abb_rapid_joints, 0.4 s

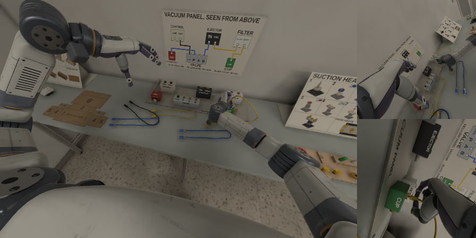R joints 53 16 -74 70 -25 -71 19, 730 -168 78, 49 -81 -31, 86 50 5, 1, tips 18 35 106, 21 57 108, 6 45 62, -10 43 56, -22 42 51. L joints 47 66 -13 129 87 -73 13, 458 220 377, 26 -22 -94, -72 60 -35, 96, tips 15 12 123, 21 -106 124, 4 -106 125, -13 -107 122, -28 -104 102. Torso joints 764. Base. Head 14 52. Camera 121 18 608, 60 15 -79, 24 -97 0
T_ROB_R: MoveAbsJ [52.6,16.3,-74.2,69.8,-24.6,-70.6,18.6], vmax, fine, tool0;
T_ROB_R: g_MoveTo 0.8;
T_ROB_R: Set_thumb [18.2,35.2,105.8];
T_ROB_R: Set_index [21.3,56.9,108.3];
T_ROB_R: Set_middle [6.3,45.0,62.3];
T_ROB_R: Set_ring [-10.0,42.9,56.0];
T_ROB_R: Set_little [-22.0,42.0,50.9];
T_ROB_L: MoveAbsJ [47.3,65.7,-12.7,129.5,87.1,-73.1,13.3], vmax, fine, tool0;
T_ROB_L: g_MoveTo 96.0;
T_ROB_L: Set_thumb [15.0,12.0,123.1];
T_ROB_L: Set_index [21.1,-105.6,124.2];
T_ROB_L: Set_middle [4.0,-106.2,125.3];
T_ROB_L: Set_ring [-12.5,-106.9,121.5];
T_ROB_L: Set_little [-28.1,-104.4,102.2];
Set_torso [763.5];
Set_base [0.0,0.0,0.0];
Set_head [13.9,52.2];

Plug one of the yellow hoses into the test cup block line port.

T_ROB_R: MoveAbsJ [52.4,16.1,-74.3,69.3,-24.5,-70.4,18.7], vmax, fine, tool0;
T_ROB_R: g_MoveTo 0.0;
T_ROB_R: Set_thumb [21.5,53.2,95.8];
T_ROB_R: Set_index [22.3,39.9,96.3];
T_ROB_R: Set_middle [6.2,45.0,62.4];
T_ROB_R: Set_ring [-10.1,42.8,55.7];
T_ROB_R: Set_little [-21.6,42.0,51.0];
T_ROB_L: MoveAbsJ [47.5,65.5,-13.0,129.2,87.0,-73.3,13.3], vmax, fine, tool0;
